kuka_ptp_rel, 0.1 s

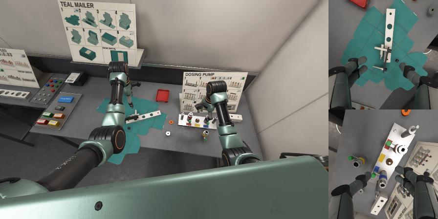R joints 13 11 95 11 -109 -13, 480 -300 143, -3 0 -100, 97 24 -3, 53, tips 0 -35 146, 12 34 147, -12 35 147. L joints 39 -12 67 -10 -105 15, 604 138 202, 0 0 -100, -99 -17 0, 72, tips 0 45 146, 12 -44 147, -12 -44 147. Torso joints 908. Base. Head -7 57. Camera 126 -9 806, 54 -7 -84, -13 -99 0

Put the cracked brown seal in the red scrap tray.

R: PTP_REL {A1 0.93, A2 -0.63, A3 -1.10, A4 -0.92, A5 0.24, A6 -0.63}
R: GRIP(52.9)
L: PTP_REL {A1 -0.03, A2 0.03, A3 0.05, A4 0.03, A5 -0.01, A6 -0.02}
L: GRIP(72.5)
